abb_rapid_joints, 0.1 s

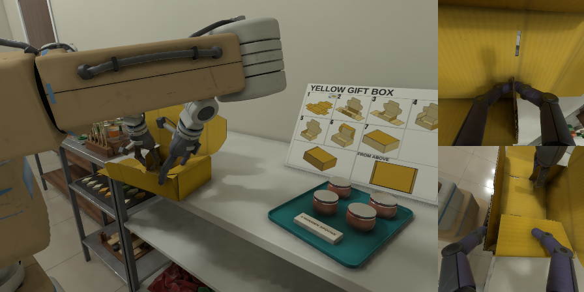R joints 101 31 -103 100 -48 13 150, 424 -75 877, 6 54 -84, 96 19 19, 79, tips 0 -50 146, 0 45 147. L joints 101 1 -110 78 -74 -5 91, 476 110 815, 27 10 -96, -23 97 3, 0, tips 0 11 144, 0 -2 143. Torso joints 421. Base. Camera 4 -608 1178, 71 62 -33, 65 -76 -3
T_ROB_R: MoveAbsJ [100.8,31.0,-102.8,100.4,-47.9,12.5,150.2], vmax, fine, tool0;
T_ROB_R: g_MoveTo 78.8;
T_ROB_R: Set_thumb [0.0,-50.4,145.9];
T_ROB_R: Set_index [0.0,45.0,147.0];
T_ROB_L: MoveAbsJ [100.7,0.6,-110.3,78.3,-74.1,-4.8,91.1], vmax, fine, tool0;
T_ROB_L: g_MoveTo 0.0;
T_ROB_L: Set_thumb [0.0,11.0,143.8];
T_ROB_L: Set_index [0.0,-1.6,143.0];
Set_torso [421.2];
Set_base [0.0,0.0,0.0];

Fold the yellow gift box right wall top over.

T_ROB_R: MoveAbsJ [101.1,30.1,-102.9,99.4,-48.8,13.0,150.8], vmax, fine, tool0;
T_ROB_R: g_MoveTo 76.0;
T_ROB_R: Set_thumb [0.0,-48.5,146.0];
T_ROB_R: Set_index [0.0,44.4,146.6];
T_ROB_L: MoveAbsJ [99.0,0.9,-110.9,78.1,-71.9,-5.7,90.7], vmax, fine, tool0;
T_ROB_L: Set_thumb [0.0,-16.2,128.8];
T_ROB_L: Set_index [0.0,32.7,117.2];
Set_torso [420.2];
